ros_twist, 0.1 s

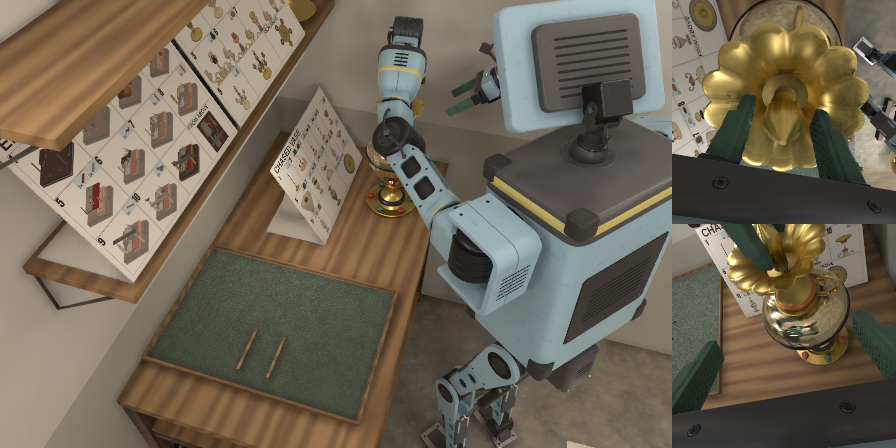R 459 -74 408, 50 61 -61, 67 -72 -17, 110. L 559 29 383, 0 2 -100, -94 -34 -1, 47. Base. Camera -439 818 1274, 58 -34 -74, -51 -86 -1

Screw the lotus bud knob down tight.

right_twist: {linear: {x: 0.000, y: 0.000, z: 0.000}, angular: {x: 0.00, y: 0.00, z: 0.00}}
right_gripper: {position: 0.110}
left_twist: {linear: {x: -0.003, y: 0.007, z: -0.007}, angular: {x: -0.01, y: 0.04, z: 1.17}}
left_gripper: {position: 0.047}
cmd_vel: {linear: {x: 0.000, y: 0.000}, angular: {z: 0.00}}
